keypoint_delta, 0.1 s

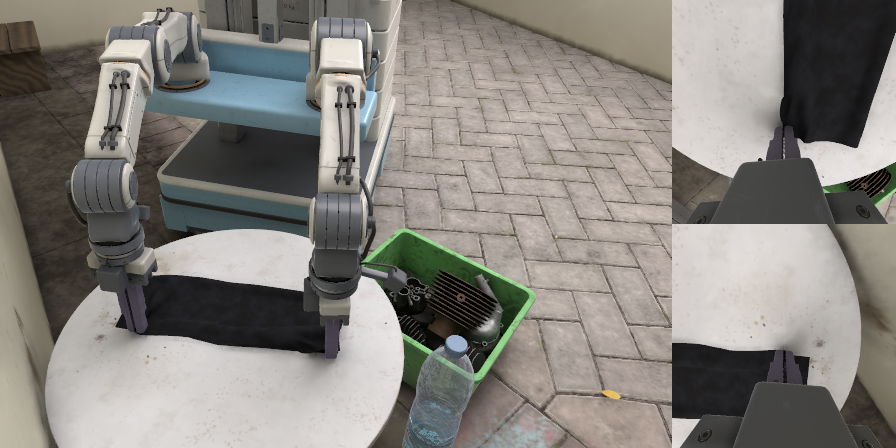R -282 621 516, -1 100 -8, -99 0 14, 2. L 18 626 482, 0 100 0, -4 0 100, 2. Camera 960, 3 62 78, 100 -4 0

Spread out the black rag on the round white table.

R500498501496500500505500499 L500498501501500496500500505
